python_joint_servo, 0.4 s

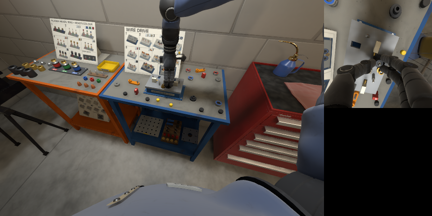R joints 123 26 -121 111 -66 25 -3, 692 -88 91, -6 1 -100, -100 8 6, 10, tips 0 -17 176, 15 16 178, -15 15 177. Torso joints 605. Base. Camera 132 -10 536, 63 -4 -77, -7 -100 0
arm.servo_j([2.142, 0.451, -2.104, 1.943, -1.147, 0.438, -0.061])
arm.gripper.move(0.010)
arm.move_thumb(0.000, -0.017, 0.176)
arm.move_index(0.015, 0.016, 0.178)
arm.move_middle(-0.015, 0.015, 0.177)
torso.move(0.605)
base.move(0.000, 0.000, 0.000)

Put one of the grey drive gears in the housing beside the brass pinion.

arm.servo_j([2.141, 0.451, -2.104, 1.943, -1.146, 0.437, -0.060])
arm.gripper.move(0.018)
arm.move_thumb(0.000, -0.021, 0.177)
arm.move_index(0.015, 0.021, 0.178)
arm.move_middle(-0.015, 0.020, 0.178)
